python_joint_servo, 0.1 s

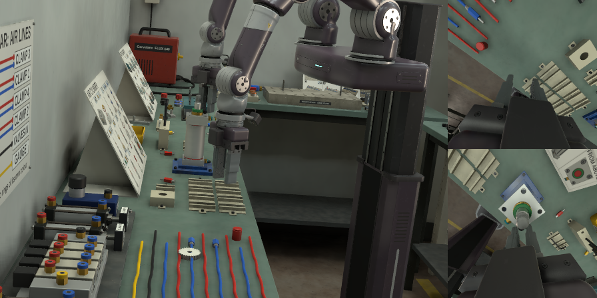R joints -7 27 45 91 1 17 -41, 405 -143 185, 0 0 -100, 74 -67 -1, 17. L joints 20 56 29 70 0 25 -1, 473 339 111, 0 0 -100, 34 -94 0, 39. Torso joints 925. Base. Camera 930 1868 543, -27 -93 -22, -96 26 9
right.servo_j([-0.129, 0.464, 0.785, 1.592, 0.017, 0.303, -0.721])
right.gripper.move(0.017)
left.servo_j([0.350, 0.974, 0.509, 1.227, 0.008, 0.430, -0.010])
left.gripper.move(0.039)
torso.move(0.925)
base.move(0.000, 0.000, 0.000)

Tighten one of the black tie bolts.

right.servo_j([-0.124, 0.469, 0.782, 1.583, 0.004, 0.307, -1.178])
